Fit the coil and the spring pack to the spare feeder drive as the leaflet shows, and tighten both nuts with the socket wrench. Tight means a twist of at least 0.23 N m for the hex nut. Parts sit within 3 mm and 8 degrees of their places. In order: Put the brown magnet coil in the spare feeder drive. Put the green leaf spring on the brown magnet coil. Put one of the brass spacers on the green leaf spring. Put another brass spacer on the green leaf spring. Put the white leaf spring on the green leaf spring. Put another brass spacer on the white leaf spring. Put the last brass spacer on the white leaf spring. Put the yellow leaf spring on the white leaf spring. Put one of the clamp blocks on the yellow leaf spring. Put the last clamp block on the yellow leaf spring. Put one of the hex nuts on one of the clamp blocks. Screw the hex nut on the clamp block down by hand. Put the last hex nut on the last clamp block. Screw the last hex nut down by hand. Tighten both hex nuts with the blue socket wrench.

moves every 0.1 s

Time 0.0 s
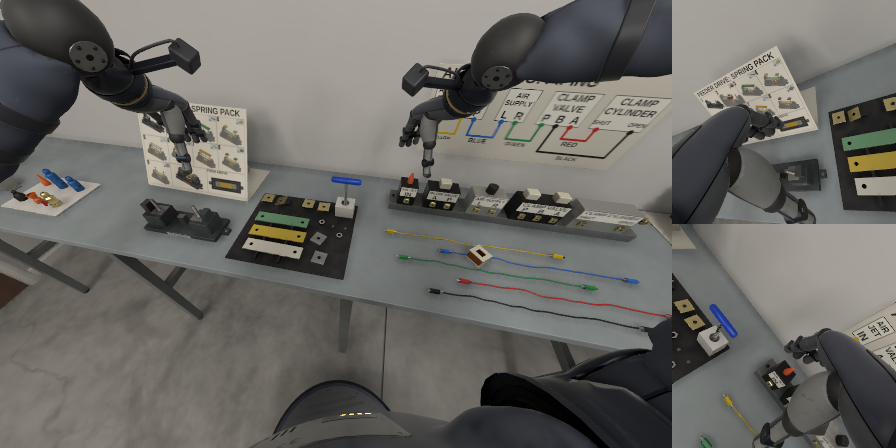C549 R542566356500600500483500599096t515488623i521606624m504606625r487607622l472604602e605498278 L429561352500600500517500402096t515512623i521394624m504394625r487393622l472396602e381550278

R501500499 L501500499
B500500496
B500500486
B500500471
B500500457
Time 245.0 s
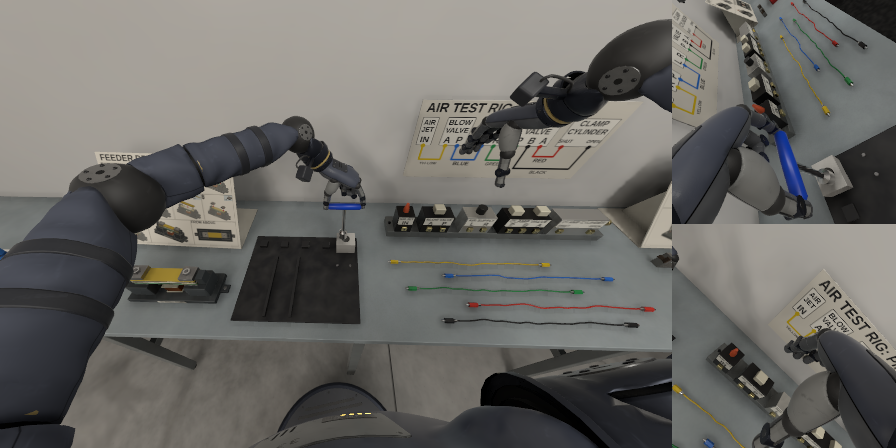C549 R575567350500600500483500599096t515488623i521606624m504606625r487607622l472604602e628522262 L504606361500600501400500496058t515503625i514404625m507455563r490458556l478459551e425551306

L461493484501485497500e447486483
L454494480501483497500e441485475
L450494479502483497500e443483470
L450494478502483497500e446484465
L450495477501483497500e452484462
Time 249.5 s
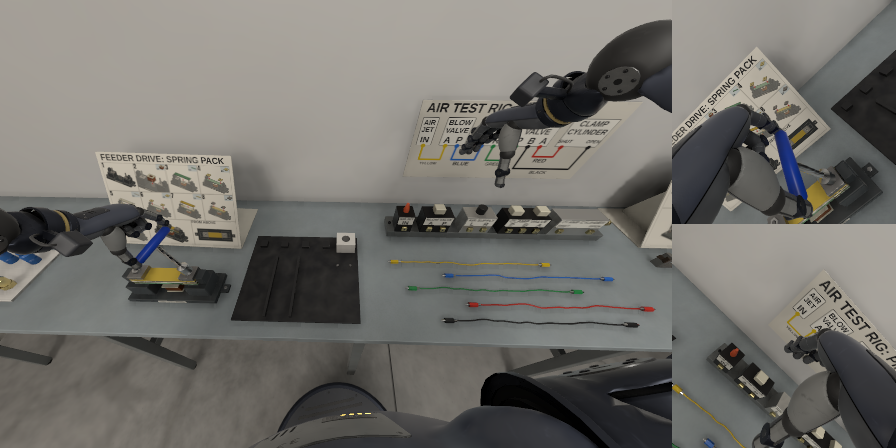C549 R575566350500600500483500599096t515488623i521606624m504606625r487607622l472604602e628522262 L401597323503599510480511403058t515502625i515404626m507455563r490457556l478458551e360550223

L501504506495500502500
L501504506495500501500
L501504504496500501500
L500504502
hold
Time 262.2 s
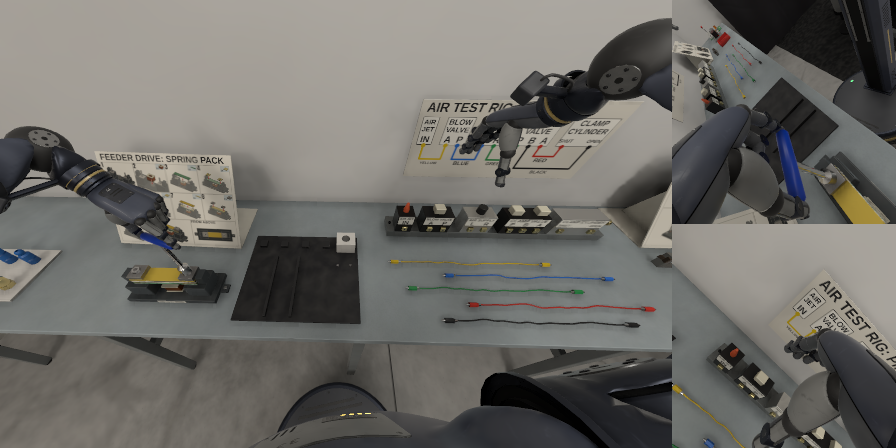C549 R575566350500600500483500599096t515488623i521606624m504606625r487607622l472604602e628522262 L401598326503600499403503524057t511502624i519404626m507455563r490457556l478458551e368543259

L500499500500492500500t502458497
L500498500500494500500t506459498i499544496
hold
L500497500500503501500t509459498
L500497500
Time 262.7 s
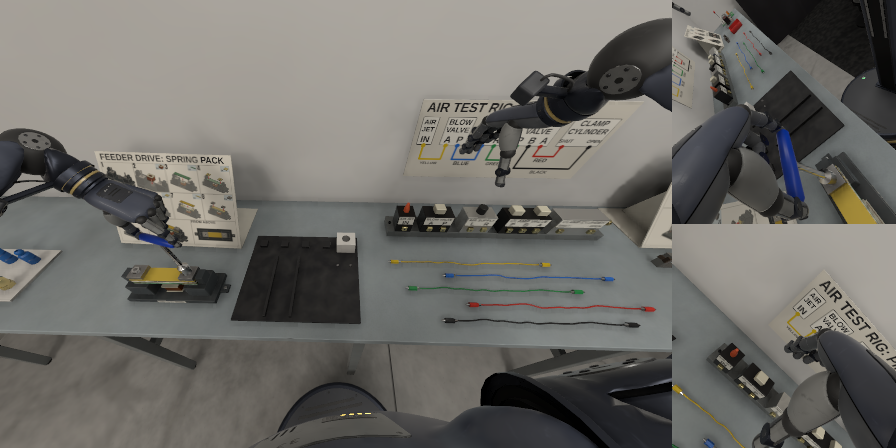C549 R575566350500600500483500599096t515488623i521606624m504606625r487607622l472604602e629522262 L401598326503600499401503515057t511502624i519404626m507455563r490457556l478458551e367543258

L500497500500499500500
L500497500
L499497499501501500500t505458497i499544495
L500496500501503500500
L500496500
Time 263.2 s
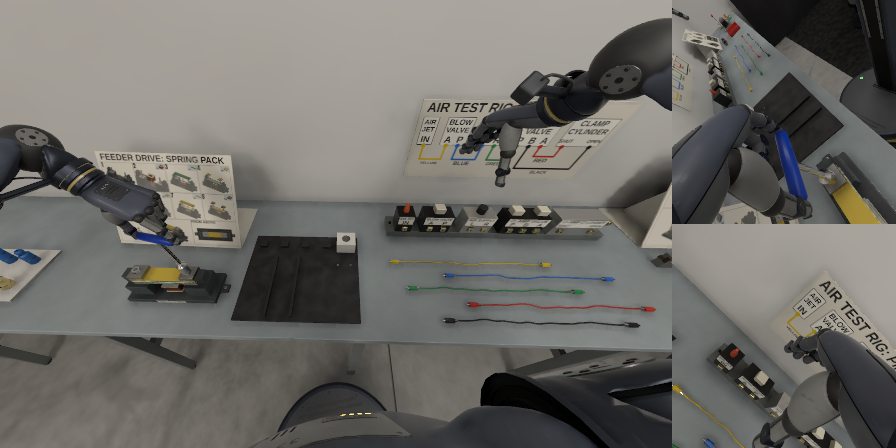C549 R575566350500600500483500599096t515488623i521606624m504606625r487607622l472604602e629522262 L401597326503600500402503518058t516503625i515405625m507455563r490457556l478458551e367543258

L501496500
L500496499
L500497499
L500498499
hold
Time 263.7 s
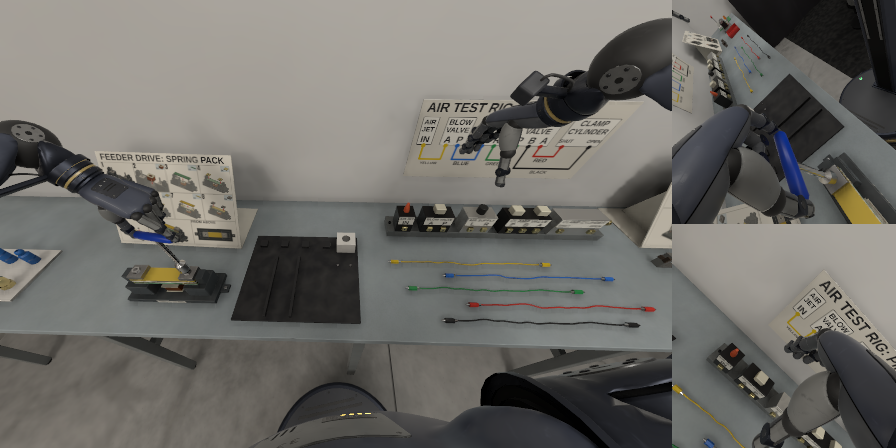C549 R575566350500600500483500599096t515488623i521606624m504606625r487607622l472604602e629522262 L401595326503600500402503518058t517503625i513405625m507455563r490457556l478458551e367543258

L500499500t500457497i504543496
hold
L498496500500499500500
L495491499500497500500
L493490498500494500500e498494492
L494493498501489499500t499457497
